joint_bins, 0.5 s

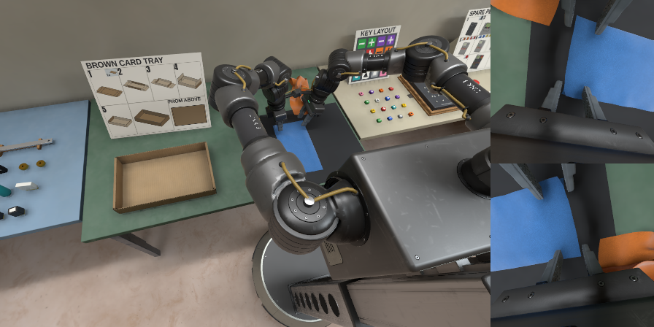R joints 86 6 -113 70 -56 11 67, 574 -39 811, -4 22 -98, 100 0 -4, 38. L joints 83 12 -107 73 -60 7 62, 569 74 811, -4 -23 -97, -100 1 4, 39. Torso joints 736. Base. Camera -11 393 1606, 46 -15 -88, -22 -97 4

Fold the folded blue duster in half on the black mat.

126 126 122 126 135 129 129 92 124 128 127 126 131 126 126 91 128 128 128 128
